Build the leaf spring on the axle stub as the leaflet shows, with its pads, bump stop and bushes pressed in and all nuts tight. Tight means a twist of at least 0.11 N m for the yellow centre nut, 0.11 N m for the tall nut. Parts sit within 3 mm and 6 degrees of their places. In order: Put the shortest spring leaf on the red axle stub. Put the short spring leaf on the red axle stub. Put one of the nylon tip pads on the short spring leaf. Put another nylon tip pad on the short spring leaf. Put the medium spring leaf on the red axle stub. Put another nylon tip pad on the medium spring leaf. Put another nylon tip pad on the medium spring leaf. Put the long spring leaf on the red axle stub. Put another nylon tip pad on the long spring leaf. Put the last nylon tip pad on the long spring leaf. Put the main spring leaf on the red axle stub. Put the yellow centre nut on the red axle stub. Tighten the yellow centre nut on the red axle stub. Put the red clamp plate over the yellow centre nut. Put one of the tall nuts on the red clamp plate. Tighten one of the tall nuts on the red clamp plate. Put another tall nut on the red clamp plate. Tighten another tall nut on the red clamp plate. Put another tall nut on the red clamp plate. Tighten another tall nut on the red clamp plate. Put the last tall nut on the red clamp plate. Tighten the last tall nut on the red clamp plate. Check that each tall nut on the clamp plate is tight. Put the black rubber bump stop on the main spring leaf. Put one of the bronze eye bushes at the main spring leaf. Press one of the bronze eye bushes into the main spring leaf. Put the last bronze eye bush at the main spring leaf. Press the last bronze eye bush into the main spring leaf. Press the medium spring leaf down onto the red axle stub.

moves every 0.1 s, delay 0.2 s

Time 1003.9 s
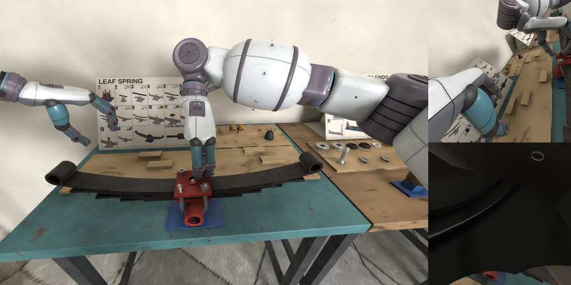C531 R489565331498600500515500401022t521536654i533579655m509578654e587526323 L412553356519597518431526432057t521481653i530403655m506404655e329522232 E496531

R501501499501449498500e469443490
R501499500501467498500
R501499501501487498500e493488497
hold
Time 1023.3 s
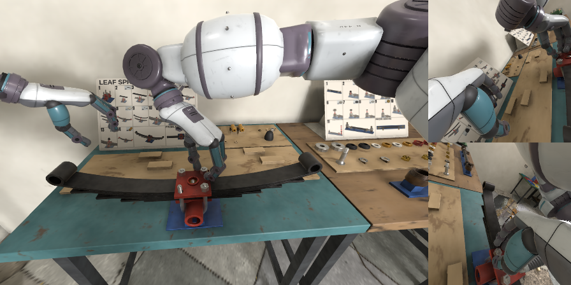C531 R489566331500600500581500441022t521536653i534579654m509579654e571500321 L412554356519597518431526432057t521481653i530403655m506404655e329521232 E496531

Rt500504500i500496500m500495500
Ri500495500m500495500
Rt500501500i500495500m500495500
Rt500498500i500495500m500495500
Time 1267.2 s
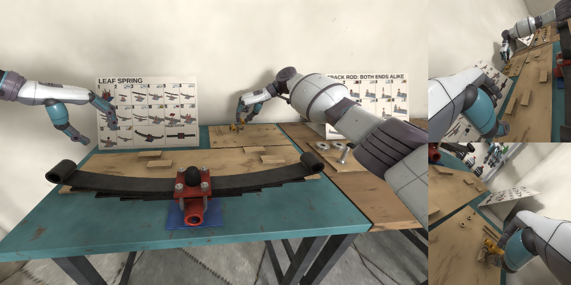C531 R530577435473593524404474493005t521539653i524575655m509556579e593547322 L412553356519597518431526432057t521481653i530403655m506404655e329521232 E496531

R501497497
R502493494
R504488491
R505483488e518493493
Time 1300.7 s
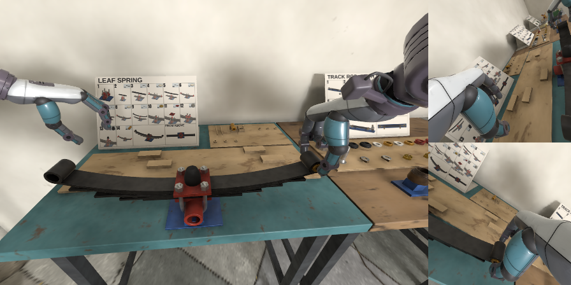C531 R553554327500600500495500600035t522519653i521596655m509554593e658535261 L407552355519597518431526432057t521481653i530403655m506404655e328523229 E496531

R498481508500498500500 L480500499
R495486515500493499500 L479499499
R492493521501487498500 L480498498
R490500528501484498500 L480498497
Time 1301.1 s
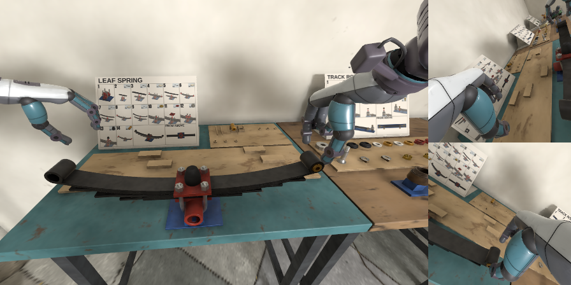C531 R553547328500600500494500600035t522519653i521596655m509554593e656533264 L399551355519596519431526432057t521481653i530403655m506404655e327524226 E496531

R490503531501483498500e493503513 L480498497
R489503532502483498500 L480498497
R489501530502483498500 L479498497
R490501529502484499500 L479498497
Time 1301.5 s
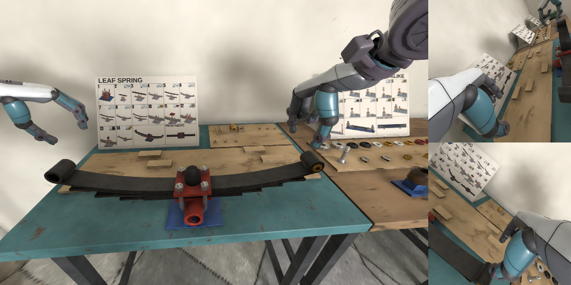C531 R549545339503600501473500596035t522519653i521596655m509554593e653534270 L391550353519596519431526433057t521481653i530403655m506404655e326526223 E496531

R490501528502484499500 L479499498
R490502529502483498500 L479499499
R490502531502483498500e488502517 L480499499
R491502530502484498500 L480499498
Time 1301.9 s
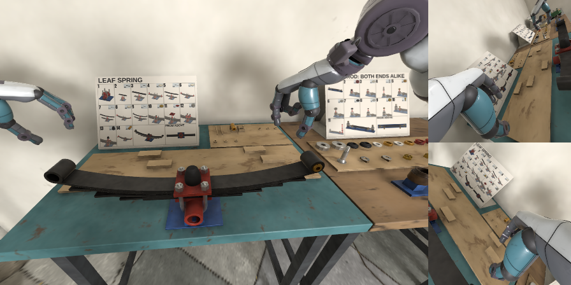C531 R545545352505600504450499587035t522519653i521596655m509554593e649536277 L382550352519596519431526433057t521481653i530403655m506404655e326527220 E496531

R491501529502484499500 L481498498
R491502529502484499500 L484498498
R490502531502483498500 L487499498
R491504531501483498500 L488499499
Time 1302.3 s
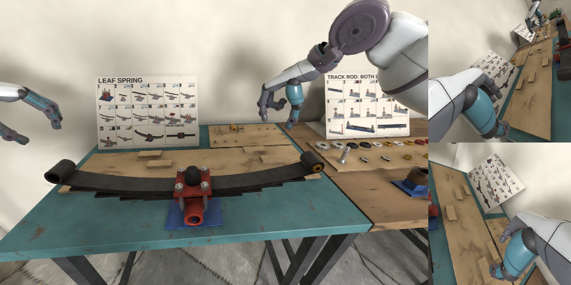C531 R541547365507599508431499572035t522519653i521596655m509554593e643538285 L374549352519596519431526432057t521481653i530403655m506404655e325528218 E496531

R490505531502484498500 L488498500
R489510534502486499500e480504520 L490499500
R488514536503487499500 L493500499
R488518538503487499500 L493500499
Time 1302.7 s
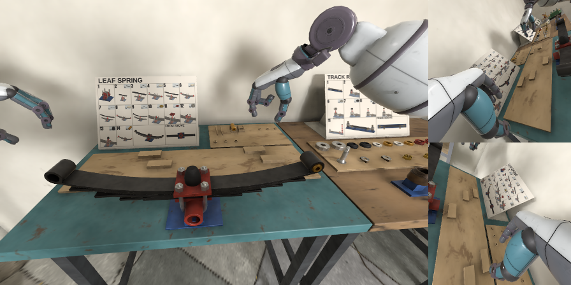C531 R537548378507599511415500553035t522519653i521596655m509554593e635540294 L368549351519596518431526432057t521481653i530403655m506404655e325528218 E496531

R487520538503487499500 L494499500
R487521538503487500500 L494499500
R488521539504487500500e473507520 L495500499
R489522539504488499500 L496500499
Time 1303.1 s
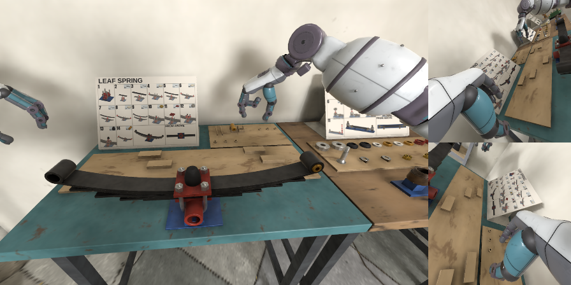C531 R532555394506599515406500535035t522519653i521596655m509554593e625544304 L365548351519596519431526432057t521481653i530403655m506404655e325529217 E496531

R490521539503488499500
R490520537503488499500
R490518535503489499500
R489515530503491499500
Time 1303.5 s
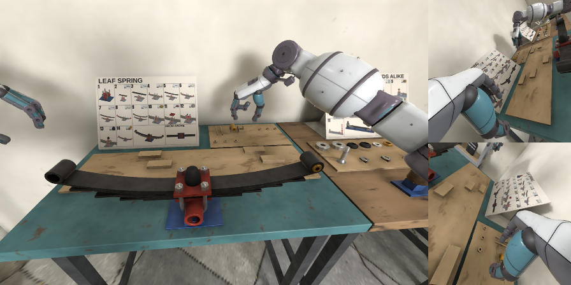C531 R527564411503598520401499517035t522519653i521596655m509554593e612547313 L364548351519596518431526432057t521481653i530403655m506404655e325529217 E496531

R489511526503492499500
R491509521503493499500e474495512
R493508517502494499500
R495506513502496500500
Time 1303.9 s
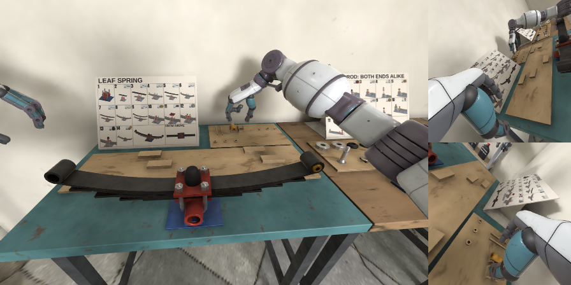C531 R523571424500597523400499502035t522519653i521596655m509554593e597548320 L364548351519597518431526432057t521481653i530403655m506404655e325529217 E496531

R496506510501497500500
R498505508501498499500
R497504507501498499500
hold
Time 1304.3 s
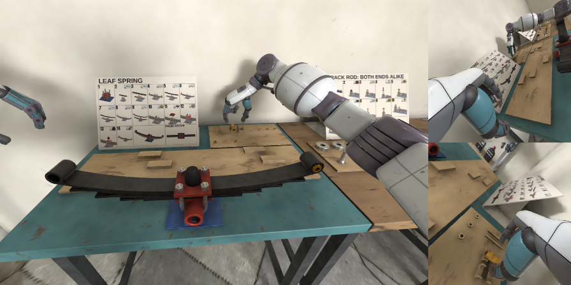C531 R520574430498597525400499495035t522519653i521596655m509554593e589547323 L364549351519597518431526432057t521481653i530403655m506404655e325529217 E496531

R500500502
hold
R500500500
Rt500501500i500498500
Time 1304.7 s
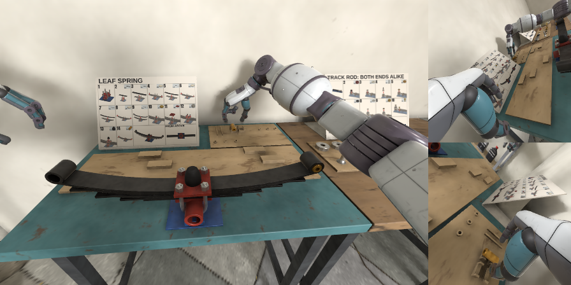C531 R520575432499597526400500493035t522519653i521596655m509554593e586547324 L364549351519597518431526432057t521481653i530403655m506404655e325529217 E496531

R500502500t500505500i501495500
R500505501500500498500t500508500i501492500
R499508503500500496500t500511500i501490500
R498509504500500495500t500510500i501490500
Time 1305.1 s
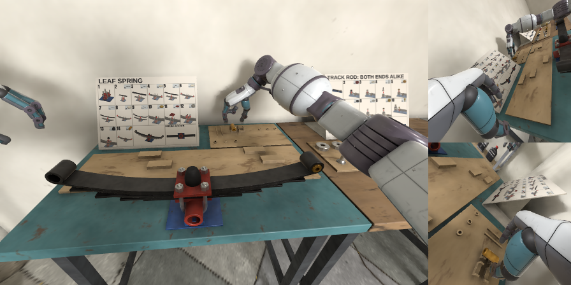C531 R520576432499597526400501493031t522522653i522593655m509554593e586547324 L364549351519597518431526432057t521481653i530403655m506404655e325529217 E496531

R498510504501500495500t499508500i500495500
R498512503501500496500t499502500i500497500
R499512501t500502500
R500511500500500499500t501502499i501495499m500500499
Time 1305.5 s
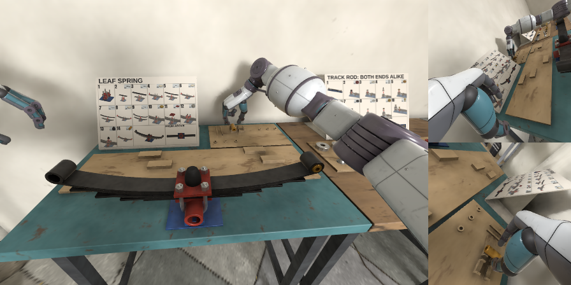C531 R519580434505596526401507493015t521533653i523583655m509554593e583546325 L364549351519597518431526432057t521481653i530403655m506404655e325529217 E496531

R501508499t500499500i500499500m499500500
R500504499t500501500i500499500m499500500
R500501500t500506499i500494499m500500498
Rt500501500i500501500m501500500
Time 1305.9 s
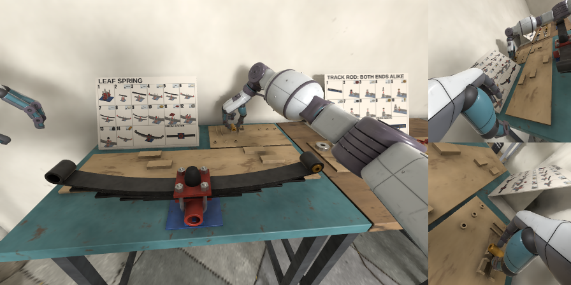C531 R519584434507596526401509493013t521534653i523581654m508554593e583548325 L364549351519597518431526432057t521481653i530403655m506404655e325529217 E496531

Rt500499501
hold
hold
R499502500
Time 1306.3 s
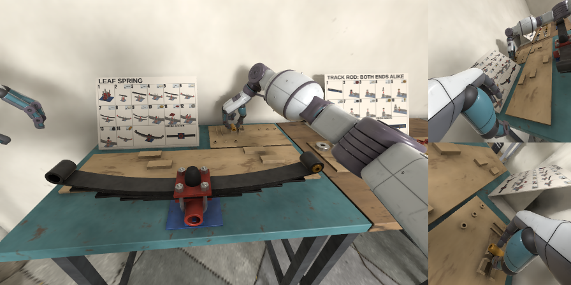C531 R519584434507596526401509493012t521535653i523581654m509554592e583549325 L364549351519597518431526432057t521481653i530403655m506404655e325529217 E496531

R499503500
R499504500
R500505500
hold
hold
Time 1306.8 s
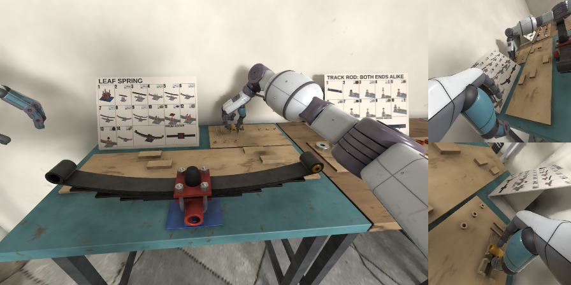C531 R519584434507596527401509493014t521534654i523582655m509554593e583549325 L364549351519596518431526432057t521481653i530403655m506404655e325529217 E496531

hold
Rt501505499i500498500
Rt501507500i500496501
Ri500496500
Ri500495500
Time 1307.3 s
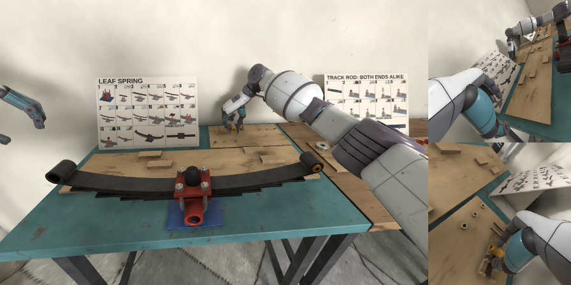C531 R519585434507596527401509493013t520534653i523581655m509554593e583549325 L364549351519596518431526432057t521481653i530403655m506404655e325529217 E496531

Rt501508499i501494500
Rt501509499i500499500
Rt501509499
Rt501504499i501494499
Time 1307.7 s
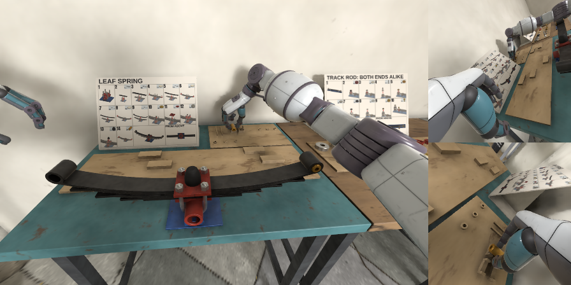C531 R519585434507596527401509493007t520538654i523576656m509554593e583549325 L364549351519596519431526432057t521481653i530403655m506404655e325529218 E496531

Rt501510497i502487497m500500497
Rt502515495i503481494m500499496
R500501500t502518494i503481493
R500500500m500500496
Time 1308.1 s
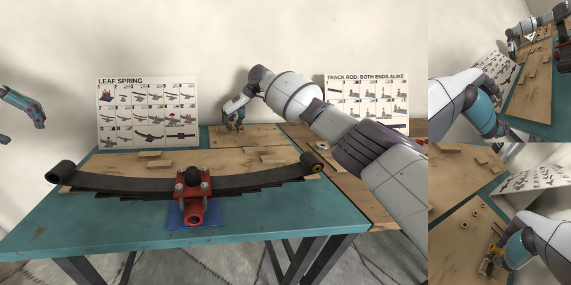C531 R519585434507596526401509493005t521539654i524575655m509554591e583549325 L364549351519597518431526432057t521481653i530403655m506404655e325529217 E496531

R500498500i503482494m500500496
R500496500m500500496
R500494500t502518495m500500496
R500492500t501513497i502487496m500500496
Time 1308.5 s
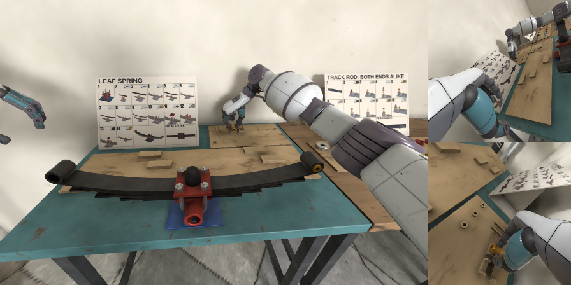C531 R519585434507596526401509493004t521540653i524575655m509554586e583549325 L364549351519597518431526432057t521481653i530403655m506404655e325529217 E496531

R500490500t501509498i501491498m500500496
R500487499t502509498m500500497e501490501
R500485498t502510497i502490497m500501497
R500481496t502512497i502488496
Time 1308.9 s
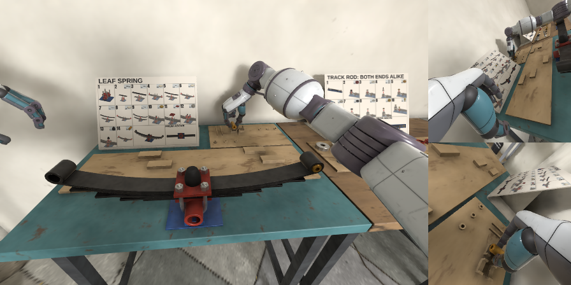C531 R519582434507596526401509493004t520539653i524575655m509554581e582548325 L364549351519597518431526432057t521481653i530403655m506404655e325529217 E496531

R500477495t502513496i502486495m500502499
R500474490t502515496i502485495
R500474481t503517495i503484495
R499476471t503519495i503482494
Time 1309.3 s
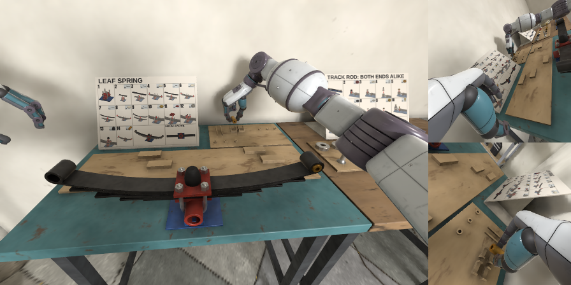C531 R519573432507596526401509493005t520539653i524574655m509556579e584544325 L364548351519597518431526432057t521481653i530403655m506404655e325529217 E496531

R500478463e533498488
R499481458
R498482456
R498484456e529500486
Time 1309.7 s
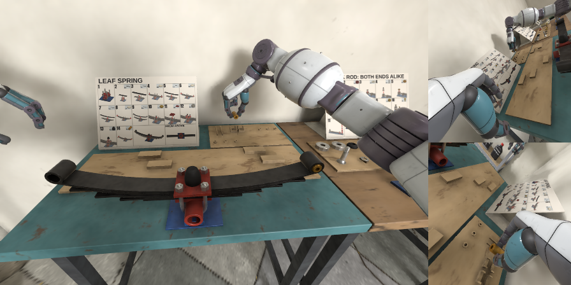C531 R519564419507596527401509493005t520540654i524575655m509556579e594542322 L364549351519596518431526432057t521481653i530403655m506404655e325529217 E496531

R500485455
R499485455
R495485457e520497489
R489485460
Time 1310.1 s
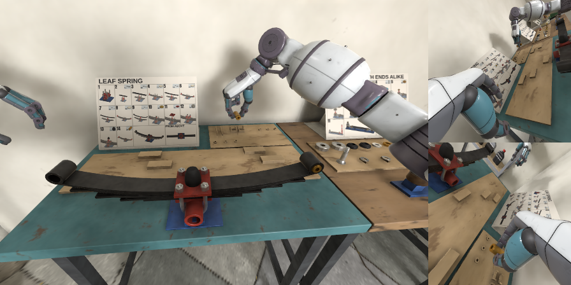C531 R518557401507596528401509493005t520540654i524575655m509556579e607542315 L364549351519596518431526432057t521481653i530403655m506404655e325529217 E496531

R482486462
R475488464
R471490467e496494503 L500500500
R467492469
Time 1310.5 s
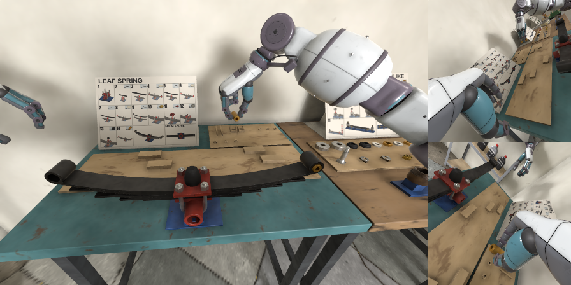C531 R513551384507596527401509493005t520540654i524575655m509556579e614541312 L364548351519596518431526432057t521481653i530403655m506404655e325529217 E496531

R465493470
R464494470e487493507
R465494469
R465495468
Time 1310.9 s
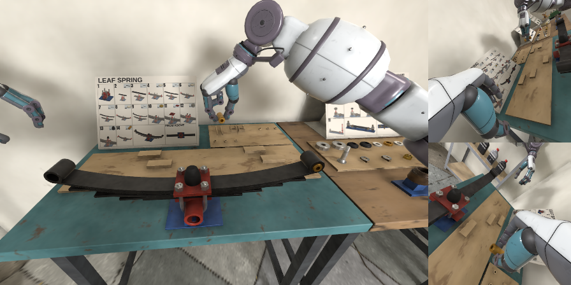C531 R499547371507596527401509493005t520540654i524575655m509556579e611538313 L364548351519597518431526432057t521481653i530403655m506404655e325529217 E496531

R465497468499501500500
R465496469
R465494469e481490509
R466492469500500501500
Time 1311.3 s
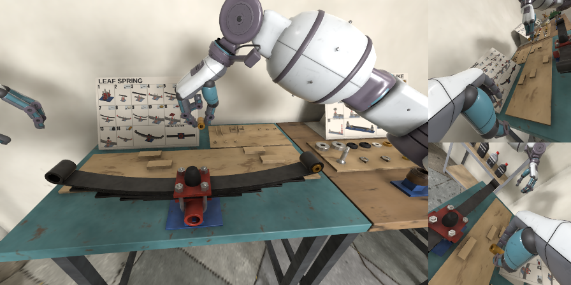C531 R484546357508596526401509494005t520540654i524575655m509556579e604536317 L364548351519597518431526432057t521481653i530403655m506404655e325529217 E496531

R466491469
R466493469
R466495469e475488508
R467496469 Le500502500
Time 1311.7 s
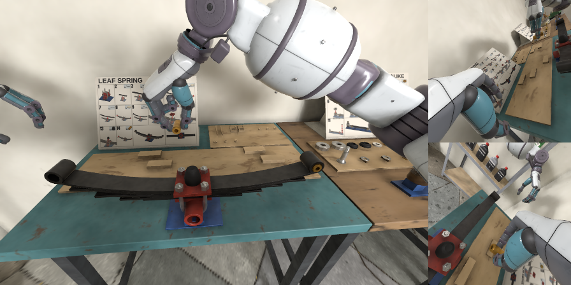C531 R469542344507596526401509494005t520540654i524575655m509556579e595531321 L364548351519597518431526432057t521481653i530403655m506404655e325529217 E496531

R467496470
R466498470e470489507
R463498471 Le500500499
R461501470
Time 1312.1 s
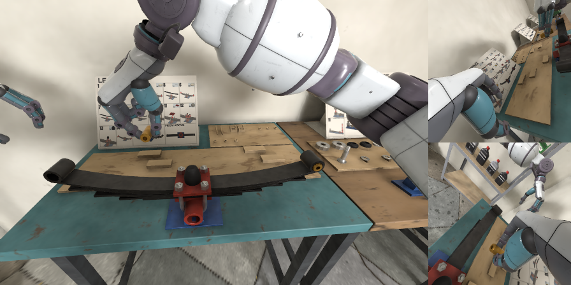C531 R455540331507596526401509494005t520540654i524575655m509556579e583527325 L364548350519597518431526432057t521481653i530403655m506404655e325529217 E496531

R459505471500501500500e461491506
R459502472
R461504470
R463505470
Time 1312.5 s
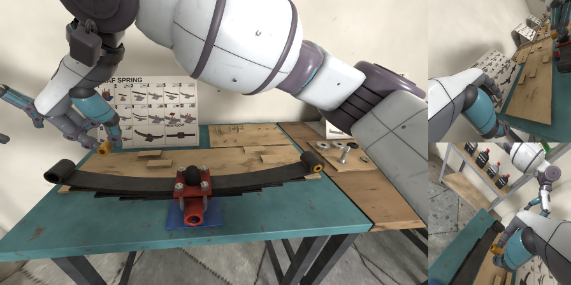C531 R438542319508596526401509495005t520540654i524575655m509556579e568523327 L364548351519597518431526432057t521481653i530403655m506404655e325529217 E496531

R462502472e462490500
R464503476
R469506479
R478513484500499501500
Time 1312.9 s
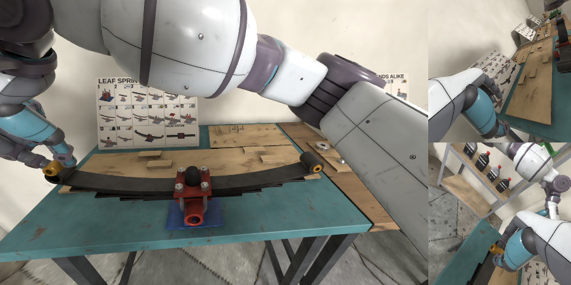C531 R422543307508596526401509495005t520540654i524575655m509556579e550518328 L364548351519597518431526432057t521481653i530403655m506404655e325528217 E496531

R486520491
R492523496
R495522499
R496518500e500507501
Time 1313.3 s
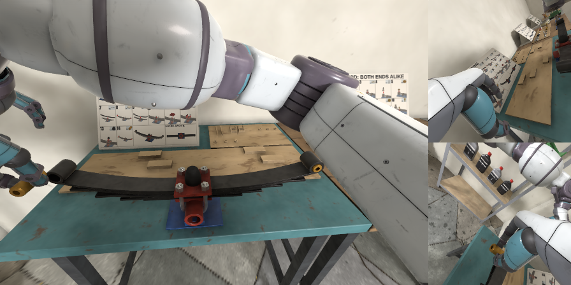C531 R414550302508596526401509495005t520540654i524575655m509556579e540519328 L364548351519597518431526432057t521481653i530403655m506404655e325529217 E496531

R498513501
R499507500
hold
hold
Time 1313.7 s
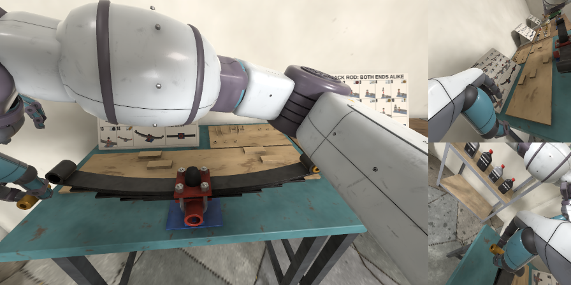C531 R412557302507596526401509495005t520540654i524575655m509556579e539523329 L364549351519596518431526432057t521481653i530403655m506404655e325529217 E496531

hold
R500499502501501500500
R500499503
R501499504502502500500
R501500505502503500500
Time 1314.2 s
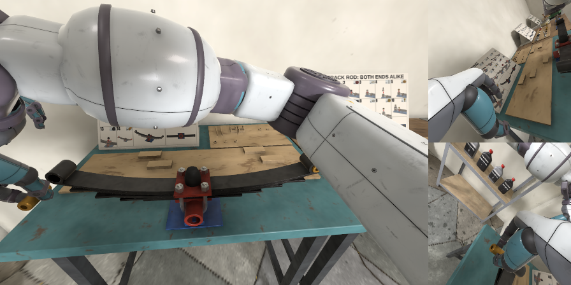C531 R412557302507596526401509495005t520540654i524575655m509556579e539523329 L364549351519597518431526432057t521481653i530403655m506404655e325529217 E496531

R500499505502503500500
R499499505502502500500
R500499505502502500500
R500500505502502500500
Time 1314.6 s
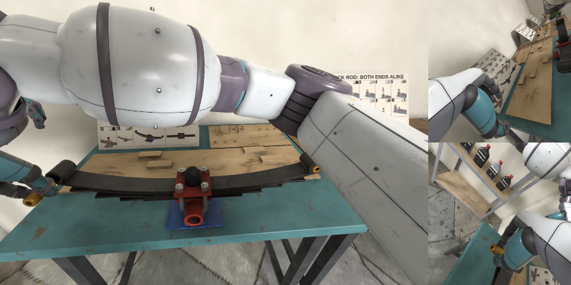C531 R412557304508595529400509499005t520540654i524575655m509556579e539522329 L364549351519597518431526432057t521481653i530403655m506404655e325529217 E496531

R500499503502502500500
R500499501
hold
hold
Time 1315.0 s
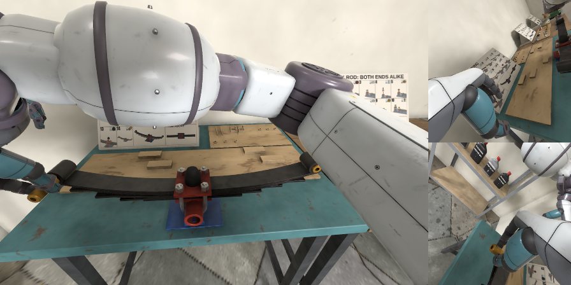C531 R412557306509595531400509502005t520540654i524575655m509556579e539521328 L364549351519597518431526432057t521481653i530403655m506404655e325529217 E496531

R499500501
R498501501
hold
R499500500
hold
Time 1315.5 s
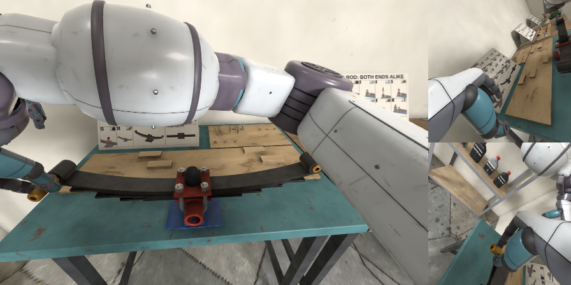C531 R412557307509595531400509502005t520540654i524575655m509556579e539521328 L364549351519597518431526432057t521481653i530403655m506404655e325529217 E496531

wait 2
R500499501
hold
R500499502
hold
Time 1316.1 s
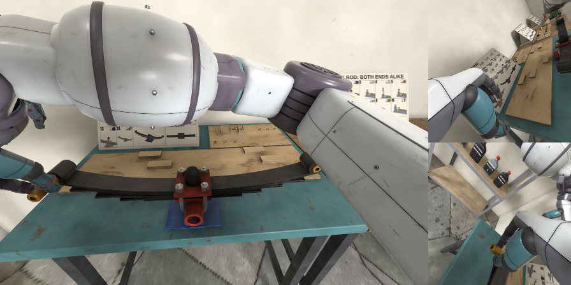C531 R412557307509595531400509502005t520540654i524575655m509556579e538521328 L364549351519597518431526432057t521481653i530403655m506404655e325529217 E496531

hold
hold
R500500501t504518494
hold
R500500501
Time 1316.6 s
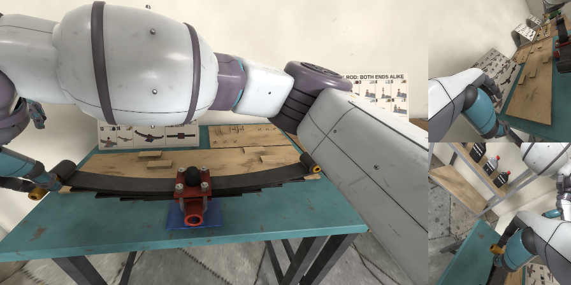C531 R412557307509595531400509502005t520540654i524575655m509556579e539521328 L364549351519597518431526432057t521481653i530403655m506404655e325529217 E496531

R500499501
R500499502
R499500502
hold
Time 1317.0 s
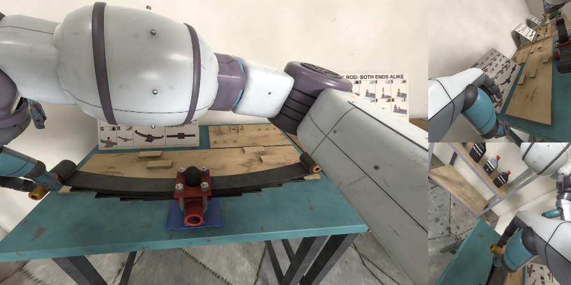C531 R412557308509595531400509502005t521540653i524575655m509556579e539521328 L364549351519597518431526432057t521481653i530403655m506404655e325529217 E496531

hold
R500499500
hold
hold
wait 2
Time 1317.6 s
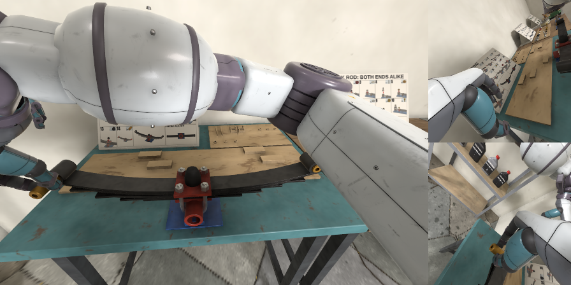C531 R411557308509595531400509502005t521540653i524575655m509556579e539521328 L364549351519597518431526432057t521481653i530403655m506404655e325529217 E496531

R501500501
R500499502
R500499502
R500500502
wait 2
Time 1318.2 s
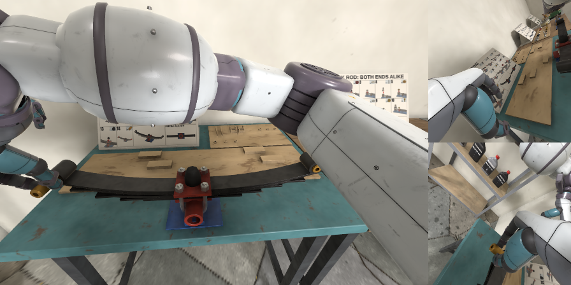C531 R411557309509595531400509502005t521540653i524575655m509556579e539522328 L364549351519597518431526432057t521481653i530403655m506404655e325529217 E496531

hold
R500500501
hold
R500500502
R500500502
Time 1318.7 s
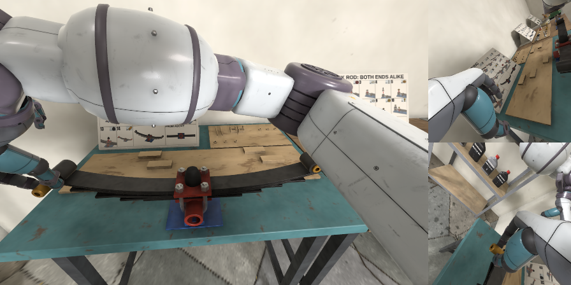C531 R411557310509595531400509502005t521540653i524575655m509556579e539522328 L364549351519597518431526432057t521481653i530403655m506404655e325529217 E496531

R500500502
R500499502
hold
hold
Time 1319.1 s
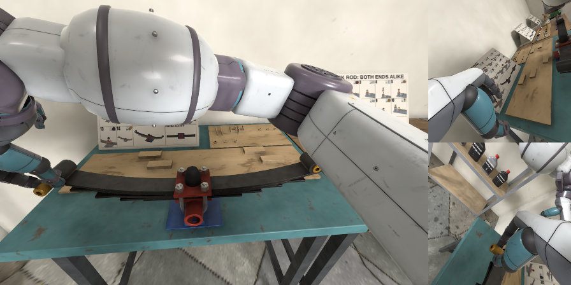C531 R411557310509595531400509502005t521540653i524575655m509556579e539522329 L364549351519597518431526432057t521481653i530403655m506404655e325529217 E496531

hold
R500500500t502518495
R499500501
hold
hold
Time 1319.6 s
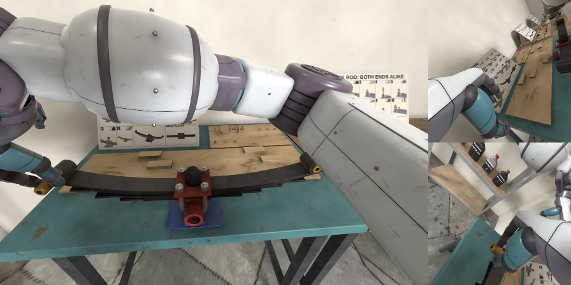C531 R411557311509595531400509502005t521540653i524575655m509556579e539522329 L364549351519597518431526432057t521481653i530403655m506404655e325529217 E496531

hold
R500500500t502515496i502485495
Rt501506498i501493498
Rt500499500i500501500
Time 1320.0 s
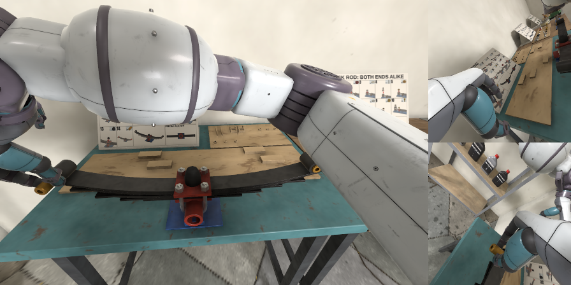C531 R411557311509595531400509502005t521540653i524574655m509556579e539522329 L364549351519597518431526432057t521481653i530403655m506404655e325529217 E496531

hold
Ri500501500
Rt500499500
Rt500498500i500502500
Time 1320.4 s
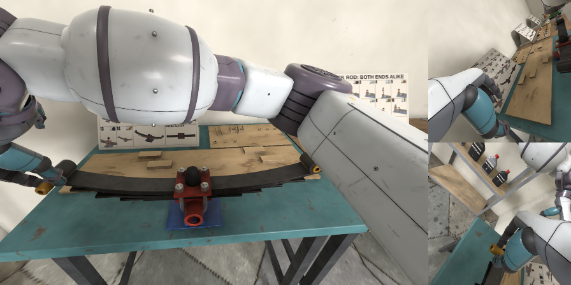C531 R411557311509595531400509502008t521537654i524577655m509556579e539522329 L364549351519597518431526432057t521481653i530403655m506404655e325529217 E496531

Rt500494499i499506499m500500502
Ri499507499m500498505
Rt500498500i499504500m500498509
Rt501500500m500499505
Rt501501500m500500503
Rm500500503
